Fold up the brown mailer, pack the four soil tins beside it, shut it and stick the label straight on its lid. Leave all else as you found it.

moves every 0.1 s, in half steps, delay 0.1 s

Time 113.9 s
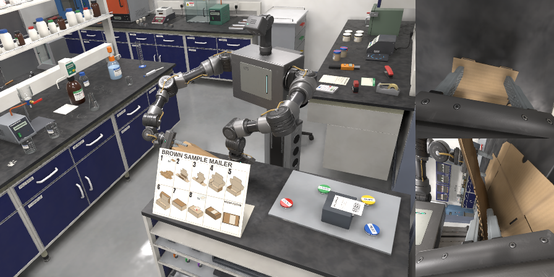C533 R447758632590525464462585463011e423700707 L510777580500600500427500432080e556681551

hold
R500502500500502503503
hold
hold
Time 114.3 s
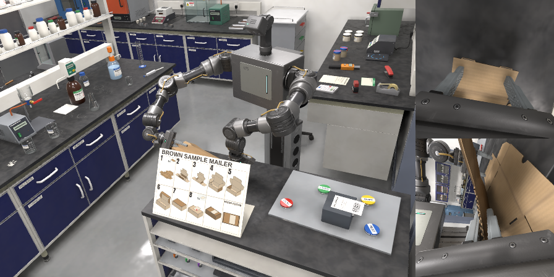C533 R447758632590525463461585464011e423700707 L510777580500600500427500432080e556681551

R499504499500500500497
R499504499500498500496
hold
hold
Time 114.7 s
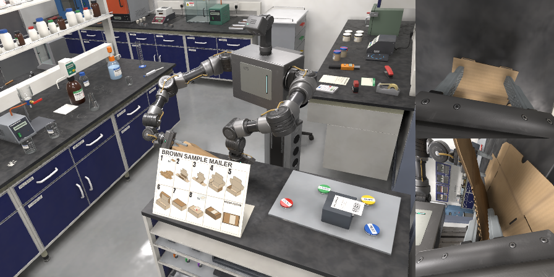C533 R446758632590525464462585463014e423700707 L510777580500600500427500432080e556681551

hold
hold
R500502500
hold
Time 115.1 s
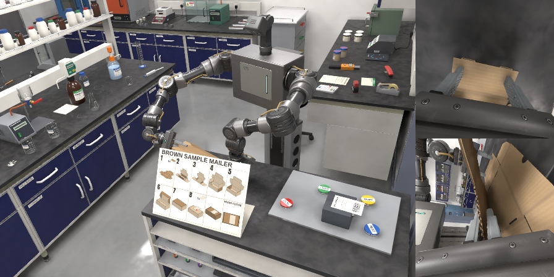C533 R447758632590525464462585463010e423700707 L510777580500600500427500432080e556681551

hold
hold
R500502500501502501503
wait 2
R499502499499500501497
